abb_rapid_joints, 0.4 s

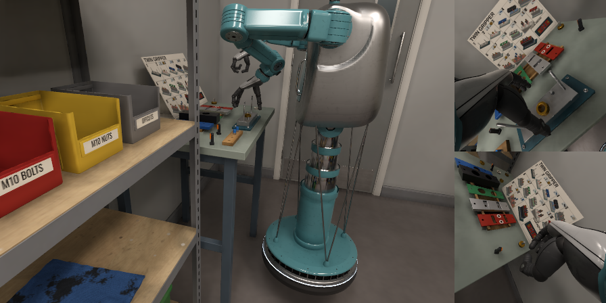R joints 63 72 -56 113 76 -59 9, 485 -309 1021, 1 -1 -100, 87 50 0, 6, tips 18 32 106, 18 62 108, 6 43 75. L joints 99 14 -121 132 38 -84 125, 354 36 928, 0 -1 -100, -100 9 0, 95, tips 15 8 124, 21 -101 125, 5 -104 125. Torso joints 343. Base. Camera 87 1253 1210, 26 -89 -37, -96 -29 3
T_ROB_R: MoveAbsJ [63.0,71.6,-56.4,112.6,75.6,-59.3,9.1], vmax, fine, tool0;
T_ROB_R: g_MoveTo 5.7;
T_ROB_R: Set_thumb [17.8,31.8,106.4];
T_ROB_R: Set_index [18.1,61.9,108.0];
T_ROB_R: Set_middle [6.4,43.2,74.6];
T_ROB_L: MoveAbsJ [99.4,14.2,-121.1,131.6,38.3,-83.9,124.7], vmax, fine, tool0;
T_ROB_L: g_MoveTo 94.8;
T_ROB_L: Set_thumb [15.2,7.5,124.0];
T_ROB_L: Set_index [21.0,-101.1,125.2];
T_ROB_L: Set_middle [4.5,-103.5,125.0];
Set_torso [343.3];
Set_base [0.0,0.0,0.0];

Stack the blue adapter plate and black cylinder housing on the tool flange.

T_ROB_R: MoveAbsJ [62.9,71.5,-56.4,112.6,75.5,-59.2,9.1], vmax, fine, tool0;
T_ROB_R: g_MoveTo 6.0;
T_ROB_R: Set_thumb [17.8,31.6,106.4];
T_ROB_R: Set_index [18.0,61.8,107.9];
T_ROB_R: Set_middle [6.3,43.1,74.5];
T_ROB_L: MoveAbsJ [103.7,16.5,-116.4,133.5,44.6,-84.1,121.3], vmax, fine, tool0;
T_ROB_L: g_MoveTo 65.6;
T_ROB_L: Set_thumb [15.2,-6.1,124.4];
T_ROB_L: Set_index [21.0,-87.0,125.4];
T_ROB_L: Set_middle [4.6,-86.9,125.0];
Set_base [0.0,0.1,0.0];
